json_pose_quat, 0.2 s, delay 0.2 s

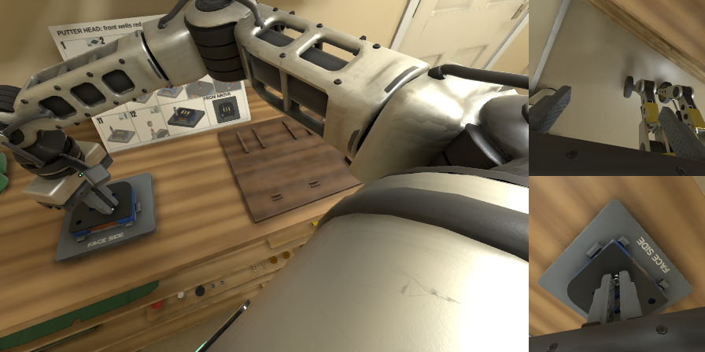R 476 18 59, 0 -1 -100, -60 80 -1, 9. L 310 342 224, 0 0 -100, -7 -100 0, 110. Base. Head -44 51. Camera 95 -53 430, 46 -43 -78, -69 -72 0
{"right": {"position": [0.476, 0.018, 0.059], "rotation": [0.000, 0.316, -0.949, 0.003], "gripper": 0.009}, "left": {"position": [0.310, 0.342, 0.224], "rotation": [0.001, -0.999, 0.034, 0.001], "gripper": 0.110}, "base": [0.000, 0.000, 0.000], "head": [-0.762, 0.890]}

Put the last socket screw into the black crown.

{"right": {"position": [0.476, 0.019, 0.055], "rotation": [0.001, 0.162, -0.987, 0.003], "gripper": 0.000}, "left": {"position": [0.310, 0.341, 0.224]}, "head": [-0.759, 0.889]}
